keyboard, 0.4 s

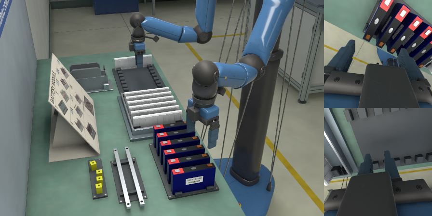R -114 787 1675, 0 100 -1, -25 1 97, 28. L 126 697 949, 0 100 0, -57 0 82, 94. Base. Camera 895, 0 53 85, 100 0 0

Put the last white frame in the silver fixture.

R> a20 w87
